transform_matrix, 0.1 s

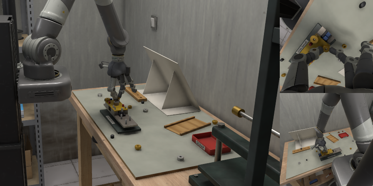R 408 213 108, 0 0 -100, 67 74 0, 18, tips 0 -22 175, 30 112 167, 0 19 177, -30 111 168. Base. Camera 54 -1498 707, 25 91 -32, 97 -25 3
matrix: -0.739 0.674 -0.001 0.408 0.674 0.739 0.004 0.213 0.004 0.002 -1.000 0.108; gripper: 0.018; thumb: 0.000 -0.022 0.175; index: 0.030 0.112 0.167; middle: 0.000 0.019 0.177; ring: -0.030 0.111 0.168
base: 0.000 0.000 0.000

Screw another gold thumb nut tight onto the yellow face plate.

matrix: -0.594 0.804 0.000 0.407 0.804 0.594 0.004 0.212 0.004 0.002 -1.000 0.107; gripper: 0.002; thumb: 0.000 -0.015 0.173; index: 0.030 0.104 0.172; middle: 0.000 0.008 0.174; ring: -0.030 0.103 0.173
